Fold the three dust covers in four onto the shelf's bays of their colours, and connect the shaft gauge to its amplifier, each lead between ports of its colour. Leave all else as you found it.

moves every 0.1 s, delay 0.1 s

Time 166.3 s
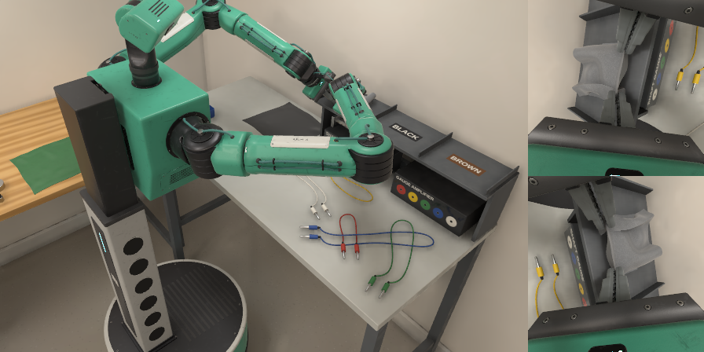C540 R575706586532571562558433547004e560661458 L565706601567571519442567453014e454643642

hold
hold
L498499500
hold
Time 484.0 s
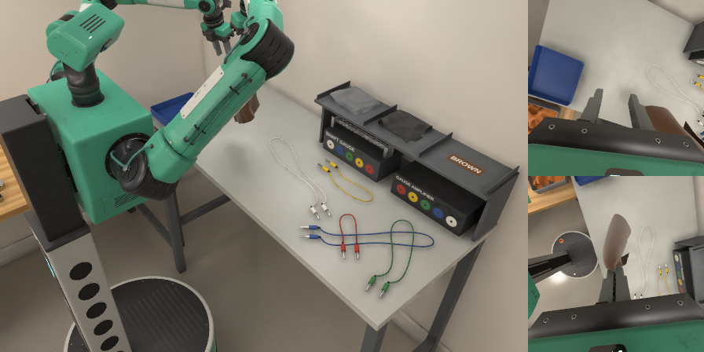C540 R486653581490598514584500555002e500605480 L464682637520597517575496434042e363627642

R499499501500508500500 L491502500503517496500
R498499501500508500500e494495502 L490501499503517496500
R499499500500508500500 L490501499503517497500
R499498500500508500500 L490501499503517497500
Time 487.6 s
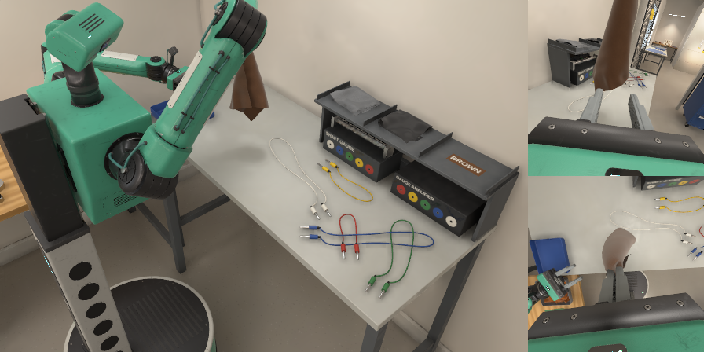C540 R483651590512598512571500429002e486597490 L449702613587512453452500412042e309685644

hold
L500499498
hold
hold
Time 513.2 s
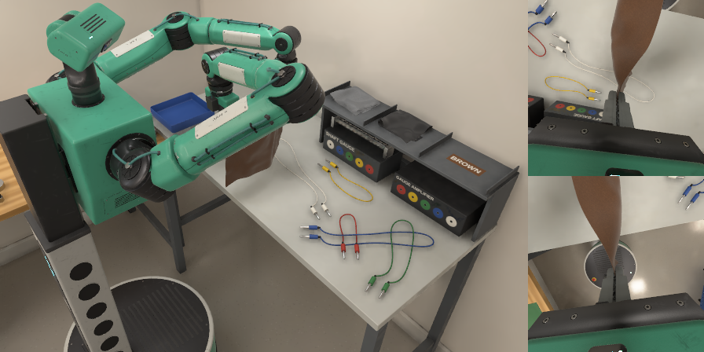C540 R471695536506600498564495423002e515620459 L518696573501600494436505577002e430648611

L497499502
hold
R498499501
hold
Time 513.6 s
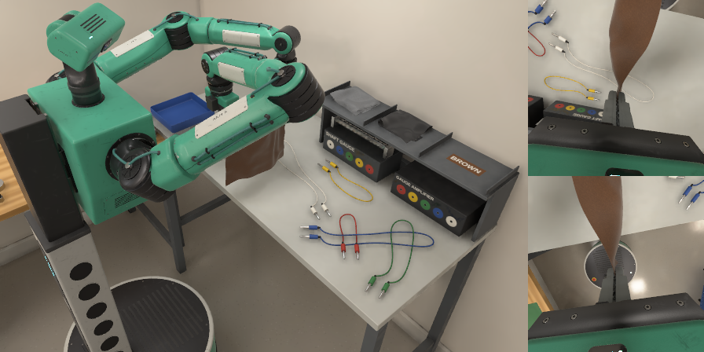C540 R470695536506600498564495423002e515620459 L517696574501600494436505577002e430648611

hold
hold
hold
hold
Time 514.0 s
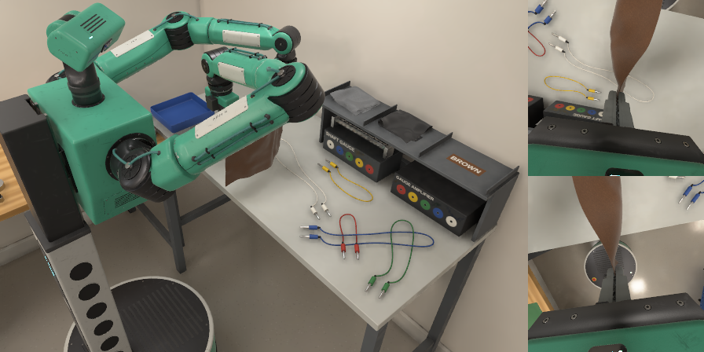C540 R470695536506600498564495423002e515620460 L517696574501600494436505577002e430648611

hold
hold
hold
hold
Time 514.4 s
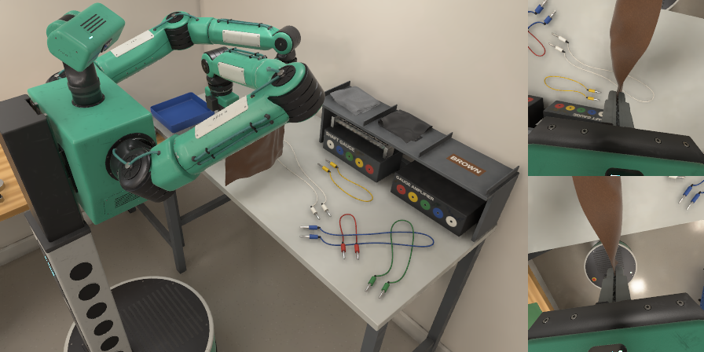C540 R470695536506600498564495423002e515620460 L517696574501600494436505577002e430648611

hold
hold
hold
hold
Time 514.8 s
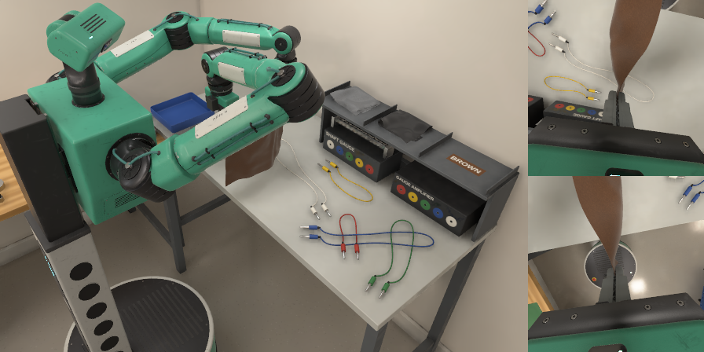C540 R470695536506600498564495423002e515620460 L517696574501600494436505577002e430648611

hold
hold
hold
hold
hold
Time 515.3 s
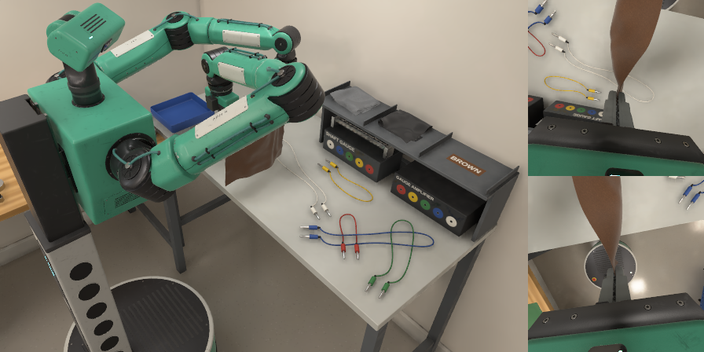C540 R470695536506600498564495423002e515620460 L517696574501600494436505577002e430648611

hold
hold
hold
hold
hold
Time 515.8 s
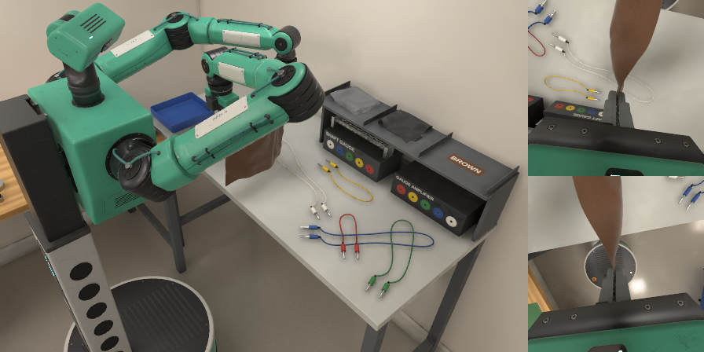C540 R470695536506600498564495423002e515620460 L517696574501600494436505577002e430648611

hold
R497502502e499498504 L496501502
R495505504 L495504505501501500500
R492508507501500500500 L492508508501501501500
R489511510 L490512510501500501500
R488514512502500501500 L489514512501500501500
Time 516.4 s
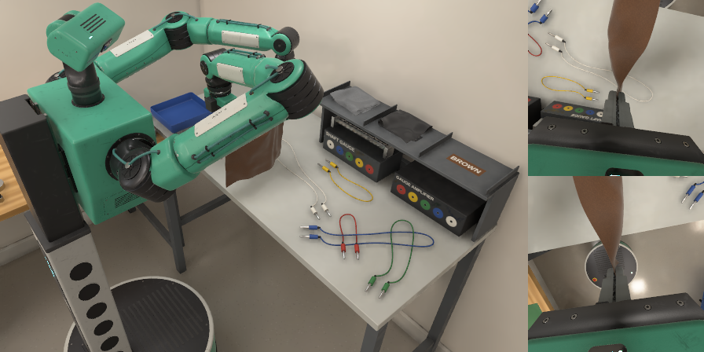C540 R469697538505600499564496423002e514619462 L516698576500600495437504577002e429649613

R488515512 L488514513501500501500
R488515512502500501500 L488514513502500501500e494504509
R488514512502500501500 L488514513502500501500e494505509
R487514512 L488513512501500501500e494505509
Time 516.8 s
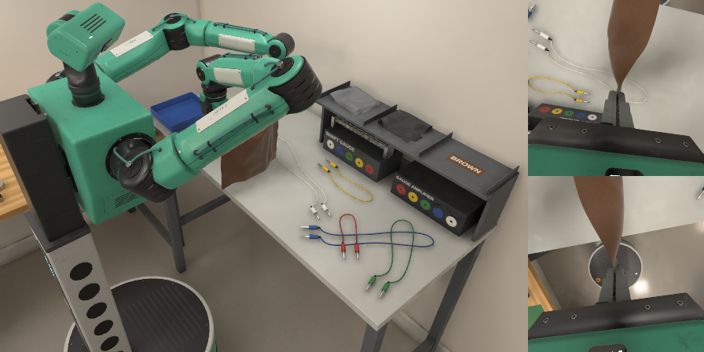C540 R465704543504600501564498423002e515620470 L512705581498600497436502577002e426651618

R487513513501500501500 L488513513501500501500
R487513514501500501500 L488512514501500501500
R487512514502501501500 L487512514501500501500
R487512514 L487512514501500501500
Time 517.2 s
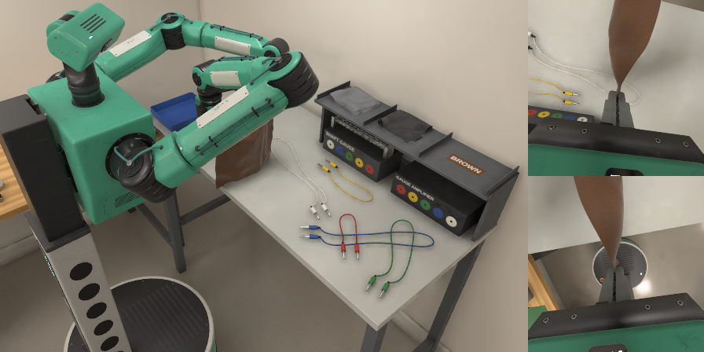C540 R460710548503600502564500423002e514622479 L507711587497600498436499577002e422653622

R487512514501500501500e495504522 L487512514501500501500
R487512514 L487511514
R487511514501500501500 L487511514501500501500
R487511514 L487512514e491504509
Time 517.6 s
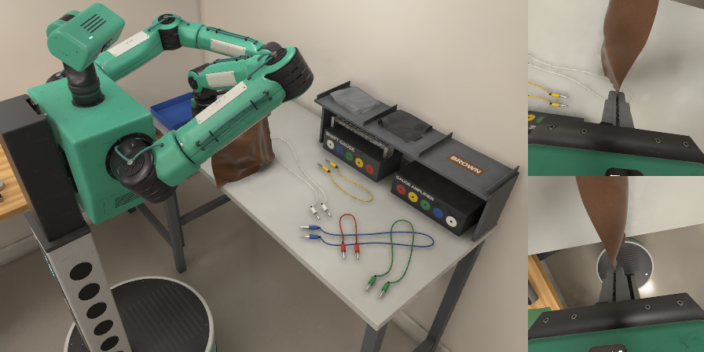C540 R455715554501600504564502423002e512624489 L502716593496600499436498577002e418655627

R488512514502500501500 L487512514
R488512514 L487511514501500501500
R487512513 L487511513
R487511514501500500500 L488511513501500501500
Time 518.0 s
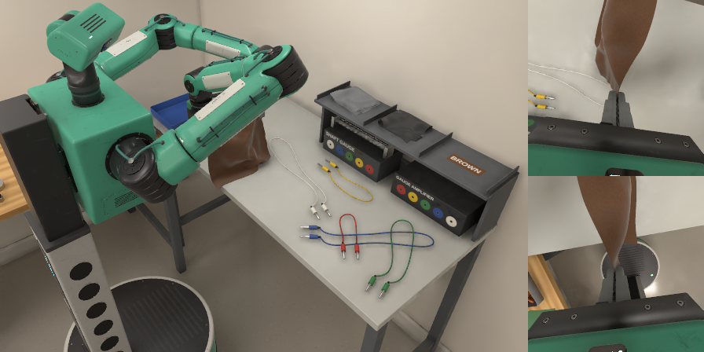C540 R450720560500600505564504423002e509627498 L497722599495600500436496577002e413657632

R487512514501500501500 L487511514
R488512513 L487512514502501500500
R488511513502500501500 L488512514e491504507
R487511513e492507518 L488512513501500501500e492503506
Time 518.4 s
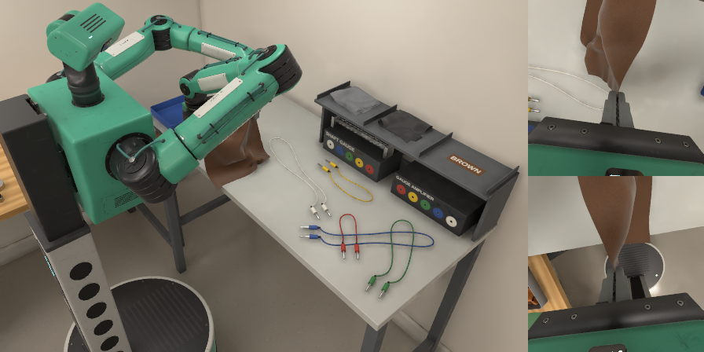C540 R445726567499600506564505423002e507630506 L492727605494600502436495577002e408660636

R488512514 L488511513
R488512514501501500500 L487511513501500501500
R488512513501501501500 L488511514
R488511513501500501500 L489510513501500501500
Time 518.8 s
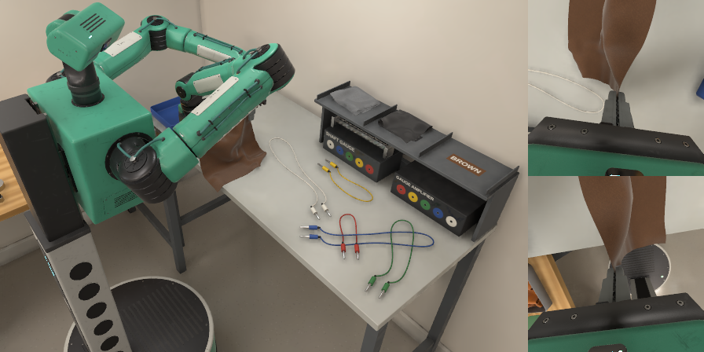C540 R440731573499600507564507423002e503633514 L487732611493600503437493577002e404661639

R489510512 L489510511
R491508508501500500500 L491508508
R495504505 L494505505501500500500
R497501502501500501500 L497502502
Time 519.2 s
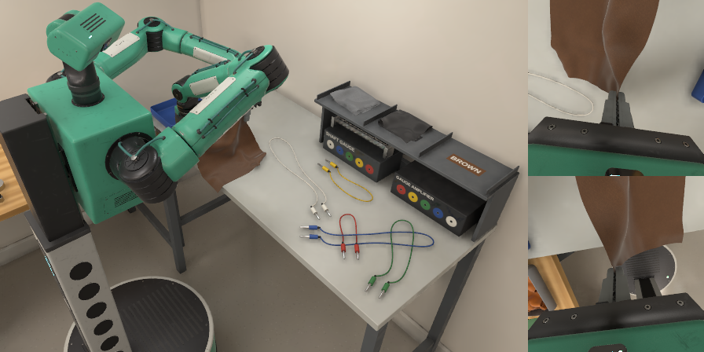C540 R435736578498600508563508423002e500637521 L482737616492600504437492577002e400664642

R499500499
hold
hold
hold
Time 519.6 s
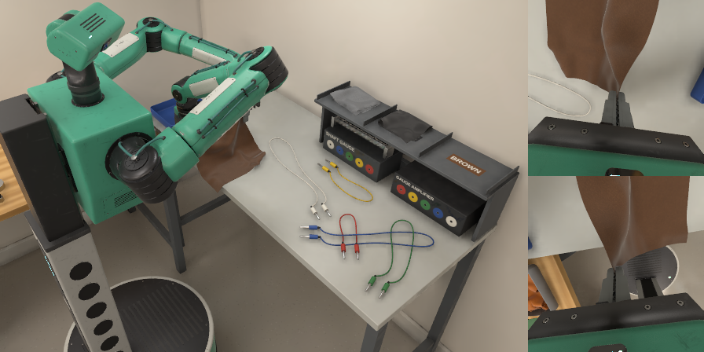C540 R434736579497600509563509423002e500638521 L482737617492600504436491577002e399664642

hold
R500499498 L500498498
L501498498
R501499498
L500499498
hold
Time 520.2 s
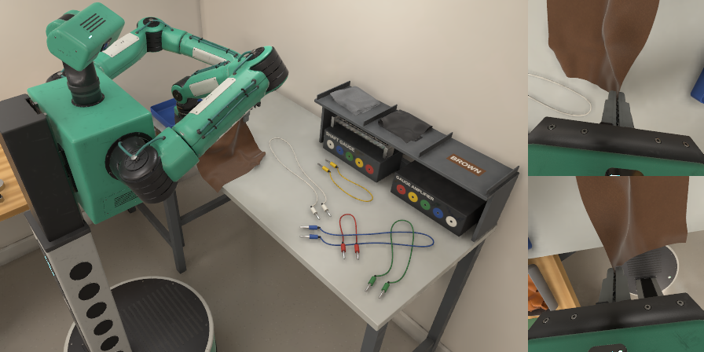C540 R435736578497600509563509423002e500638521 L482737617492600504436491577002e400664642

hold
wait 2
R501496496 L502496496
R504493492 L504492493
R509487487500500499500e506490486 L508487488
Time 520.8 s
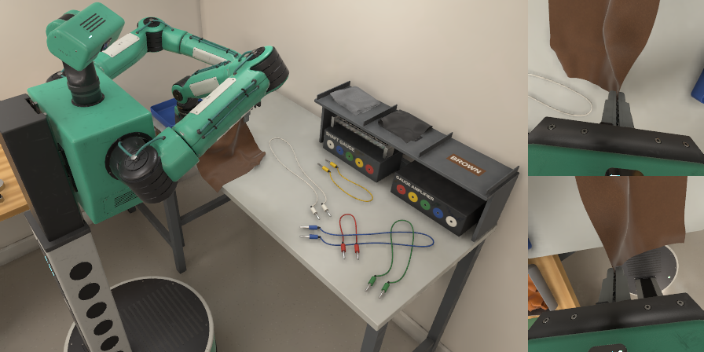C540 R435735578497600509564509423002e500637520 L483736616492600504436491577002e400664642

R513483484e508487481 L512484483499500500500e514492491
R514481481499500499500 L514481480
R515480480 L515479480500500499500
R515480480 L515479480499500499500
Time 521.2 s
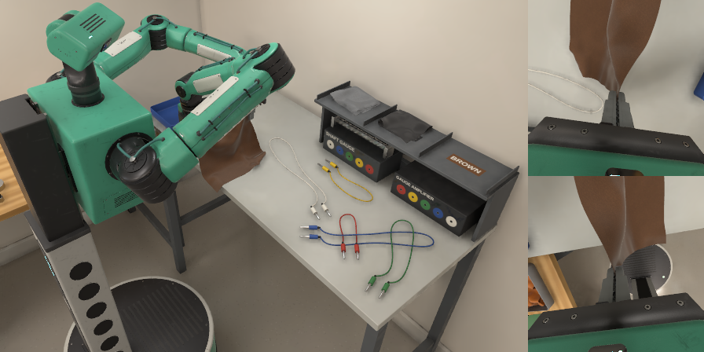C540 R441729571498600508564507423002e503632513 L488730610492600503436492577002e405660638

R515479480499500500500 L515480480
R515480480499500499500 L515480480499500499500
R515480480499500499500 L515479480e516492486
R514480480 L514479481e516490485
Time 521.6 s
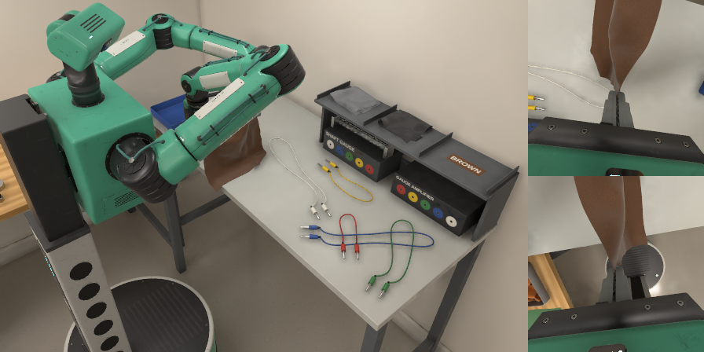C540 R447720563499600507564506423002e508628501 L495721601493600502436494577002e411658634

R514479480499500499500 L515479480499501499500e517491484
R515480480 L515480480
R515481481499500499500e506493471 L514480481499500499500
R513483482e505494474 L513483482
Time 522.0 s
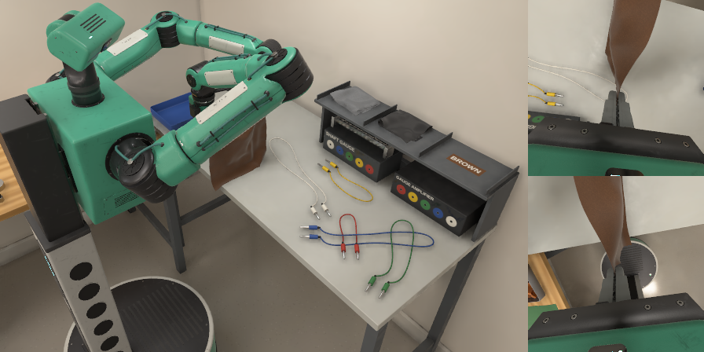C540 R454712555500600506564505423002e512624489 L501713593494600501437496577002e417653628

R511486484498500499500e504496478 L511487484499500499500
R510489486 L510490486
R509492487 L509492487499500499500
R509493488499500499500 L509492487499500499500
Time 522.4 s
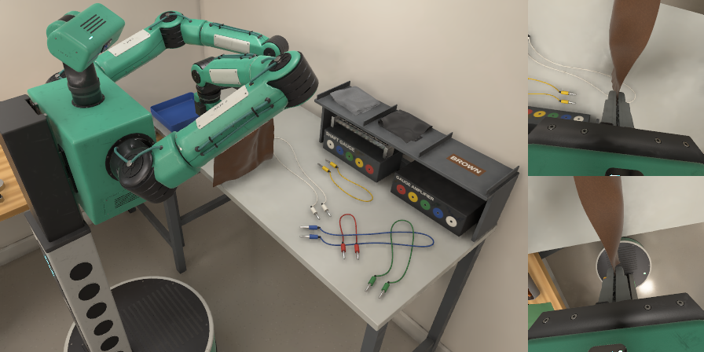C540 R459707548501600504564503423002e514622478 L507708587495600500436497577002e422651622

R509494488 L509493487
R508494488499500499500 L508493488499500499500
R508494488499500499500 L507494489
R506495491 L505495492
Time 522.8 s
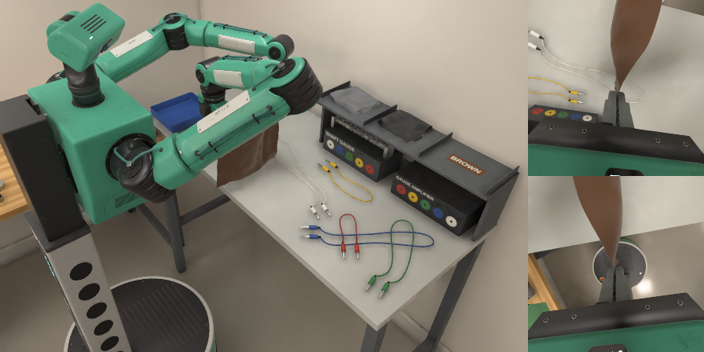C540 R464704543502600503564501423002e515622471 L511705582496600498436499577002e426651618

R503497495 L503497494500500499500
R501498498 L501498498
R499499500499500499500 Le501498498
hold
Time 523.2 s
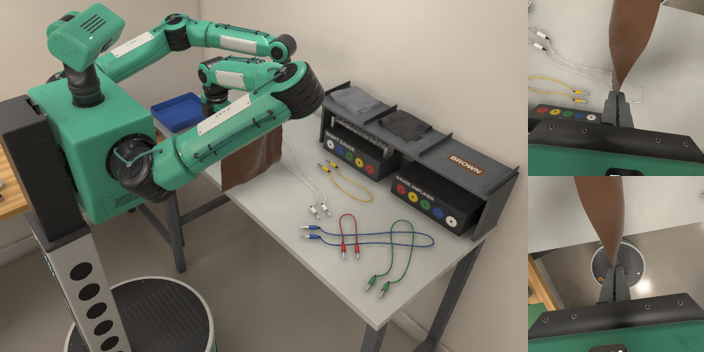C540 R465703541502600503564501423002e516622467 L513704580497600498436500577002e428651616

hold
hold
hold
L498499500
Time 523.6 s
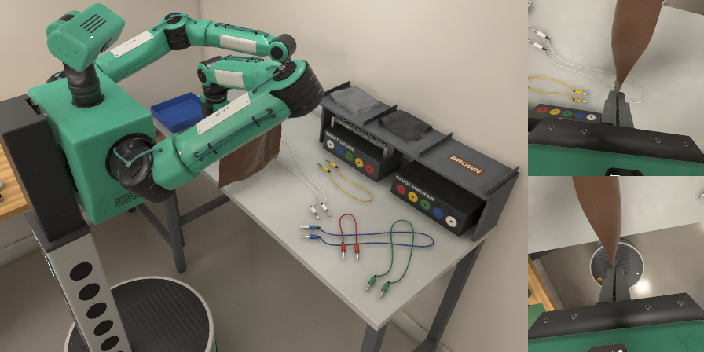C540 R465703541503600502564500423002e516622468 L513704580497600498436500577002e428650616

R498499501 L497499501
hold
hold
hold
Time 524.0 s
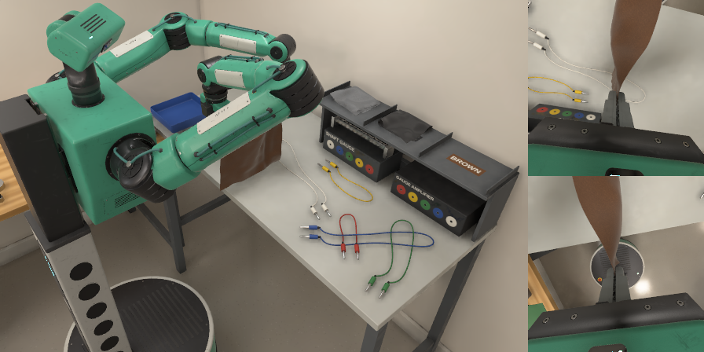C540 R465703542503600502564500423002e516622468 L512704580497600498436500577002e427650616

hold
hold
hold
hold
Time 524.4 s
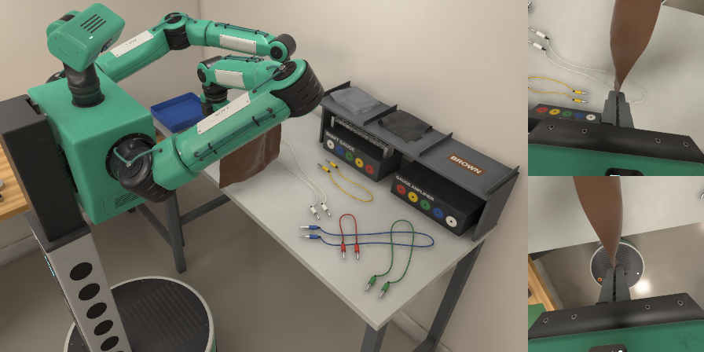C540 R465703542503600502564500423002e516622468 L512704580497600498436500577002e427650616

hold
hold
hold
hold
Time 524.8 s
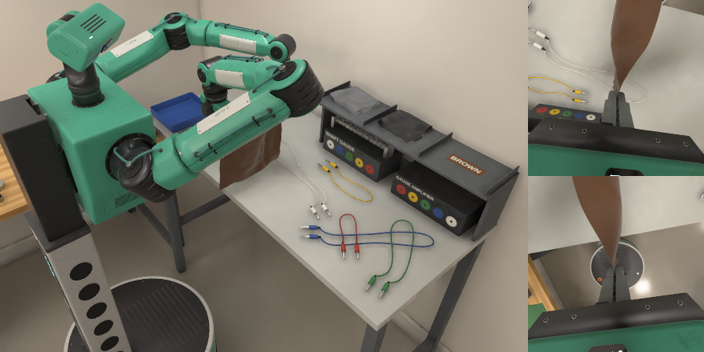C540 R465703542503600502564500423002e516622468 L512704580497600498436500577002e427650616

hold
hold
hold
hold
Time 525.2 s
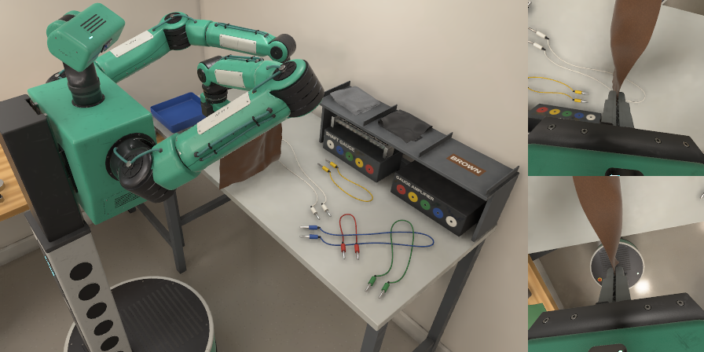C540 R465703542503600502564500423002e516622468 L512704580497600498436500577002e427650616

hold
hold
hold
R498501501 L498502501
R496504503501500501500 L496505503
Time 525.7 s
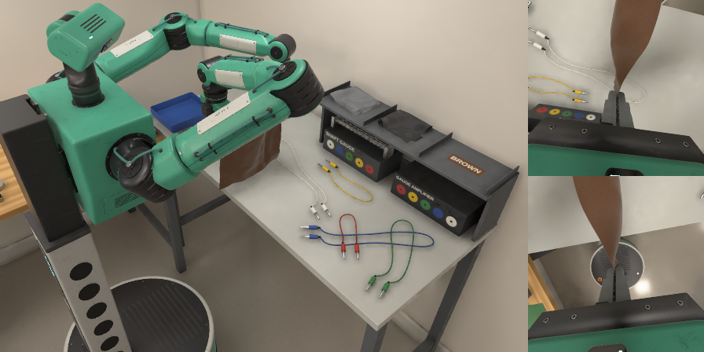C540 R465703542503600502564500423002e516622468 L512704580497600498436500577002e427650616

R494509506 L494508506500500501500
R492511508e500502514 L492510508501500501500
R490511511501501501500e498501517 L490511510
R488508512 L488509512501501501500
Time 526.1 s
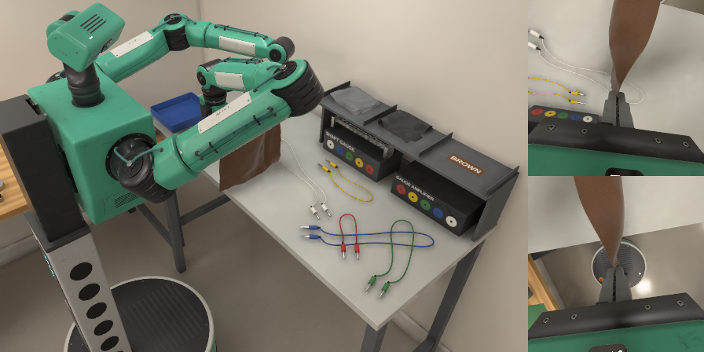C540 R464707544502600503564501423002e516623472 L511708582496600499436498577002e426652618

R487507513501500501500 L487506514
R486505515 L486504515501500501500
R486504516502500501500 L486504515
R486503515 L486504515501500501500e490500510
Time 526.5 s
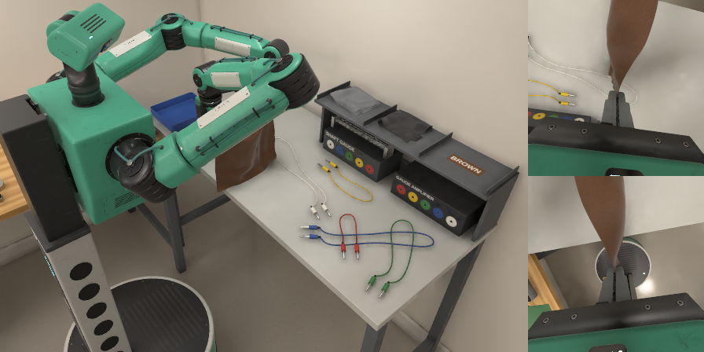C540 R459710549500600504564503423002e514623480 L506711588495600500436497577002e422653623

R486504514 L486504515e491499509
R486504515501500500500 L487503514501500501500
R487506515502500501500 L487505514
R488507514 L487507514501500501500
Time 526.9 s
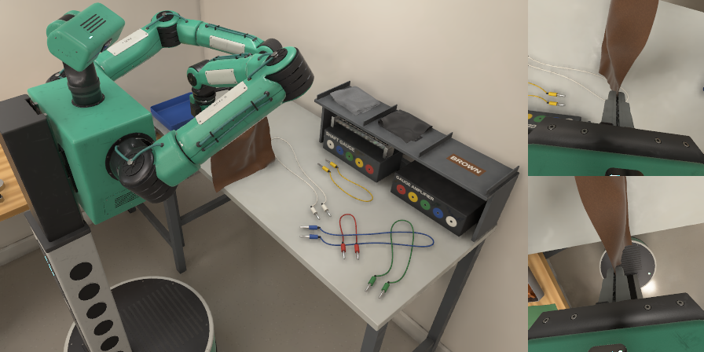C540 R453712556500600506564504423002e512623488 L501713594494600501436495577002e417653627

R489509513501500501500 L488509513
R488509513 L488509513502500501500
R488510512501500501500 L488509513
R488510512e493504518 L488510512
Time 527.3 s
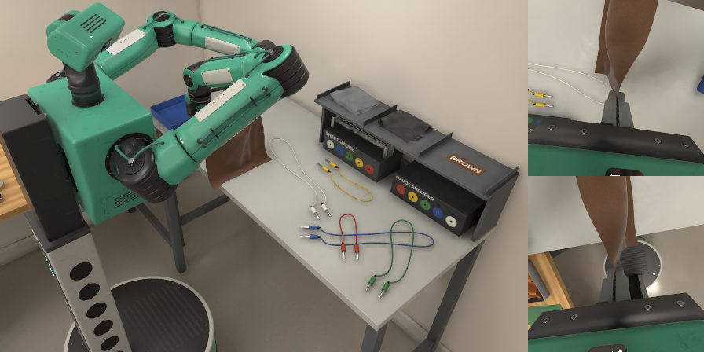C540 R449716562498600507564506423002e510626496 L496717600493600503436493577002e413655632

R489510512502500501500 L489510512501500501500
R488510512 L489510512e493504506
R489511512 L489511512e491504507
R490512512 L489511511e492506507
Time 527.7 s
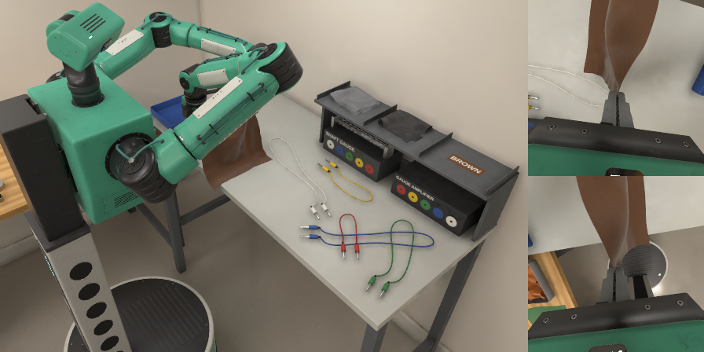C540 R444721567497600509564508423002e507627504 L491722606492600504436491577002e409656635

R490513511 L490512511e493506506
R490513510 L490512510
R490513509 L490513510
R490512510 L491512510
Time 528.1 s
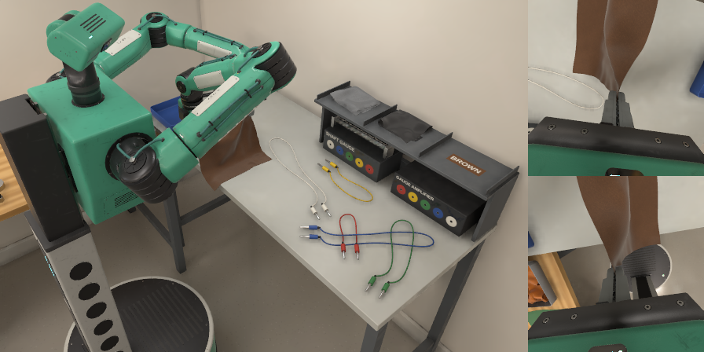C540 R440726572497600509564508423002e504631511 L487727611491600504436491577002e404658638

R490512510 L491513510
R491513510 L490513510
R492513510 L490512509
R492512508 L492511508
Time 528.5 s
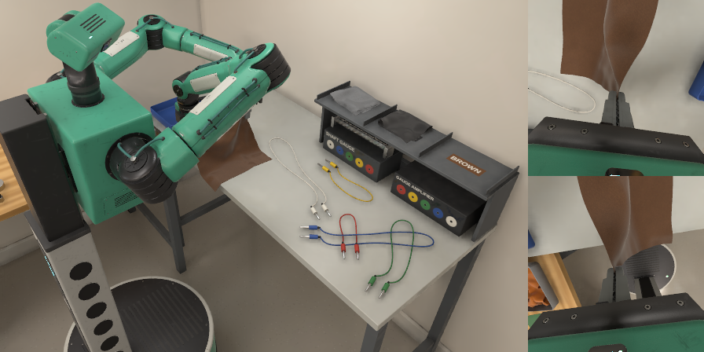C540 R436732577497600509564509424002e500635518 L483733616492600504436491577002e400662641

R493508506 L494508506
R495505503 L496505504
R498501501 L498502501
L499500499
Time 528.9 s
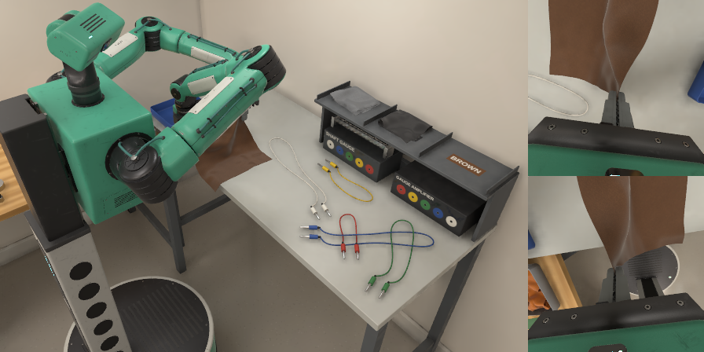C540 R433736580497600509564509423002e498638522 L480737619492600504437492577002e398664643

R500499499
hold
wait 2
R500499498
L500499498
